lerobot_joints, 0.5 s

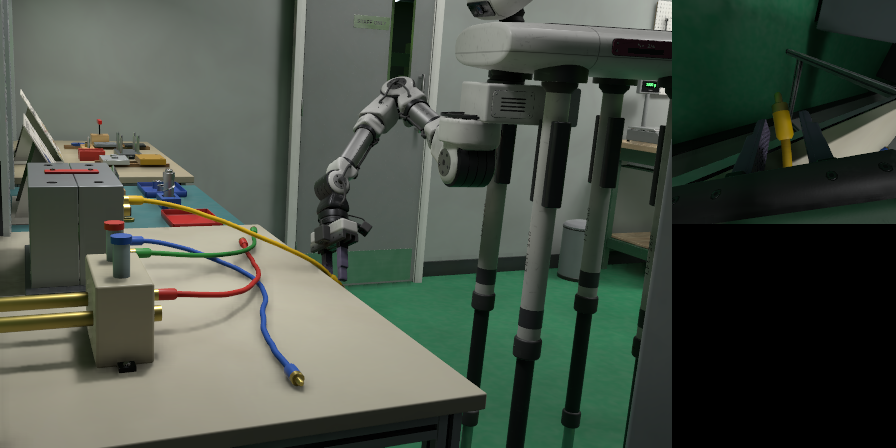R joints 79 112 -116 140 -56 32 173, 520 36 829, -2 59 -81, -57 66 49, 35. Torso joints 611. Base. Camera 698 1577 1281, -11 -97 -21, -99 10 6
{"j1.pos": 79.1, "j2.pos": 112.1, "j3.pos": -116.5, "j4.pos": 140.3, "j5.pos": -55.8, "j6.pos": 31.8, "j7.pos": 172.8, "grip.pos": 32, "t1.pos": 610.6, "forward.pos": 0.0, "left.pos": 0.0, "turn_left.pos": 0.0}

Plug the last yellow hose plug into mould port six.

{"j1.pos": 79.2, "j2.pos": 112.4, "j3.pos": -116.6, "j4.pos": 140.5, "j5.pos": -56.1, "j6.pos": 31.2, "j7.pos": 172.6, "grip.pos": 0, "t1.pos": 610.5, "forward.pos": 0.0, "left.pos": 0.0, "turn_left.pos": 0.0}
